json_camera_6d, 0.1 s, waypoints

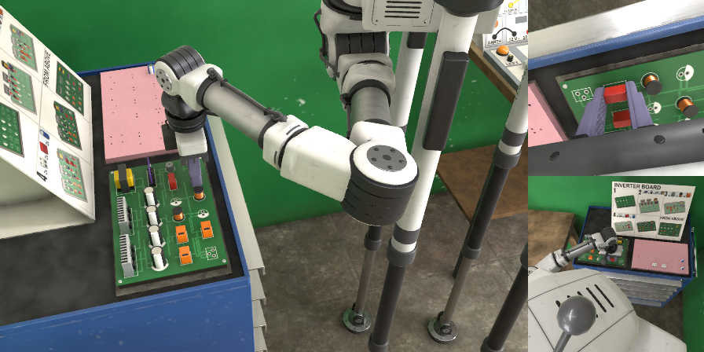R -128 -5 1063, 2 72 69, 23 67 -70, 25. Base. Camera 1732, -2 -72 -70
{"arm": {"position": [-0.128, -0.005, 1.063], "rotation": [0.973, -0.171, 0.156, 0.231, 0.673, -0.703], "gripper": 0.025}, "base": [0.000, 0.000, 0.000]}

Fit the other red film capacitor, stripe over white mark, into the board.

{"arm": {"position": [-0.128, -0.002, 1.066], "rotation": [0.973, -0.172, 0.152, 0.229, 0.672, -0.704], "gripper": 0.000}, "base": [0.000, 0.000, 0.000]}
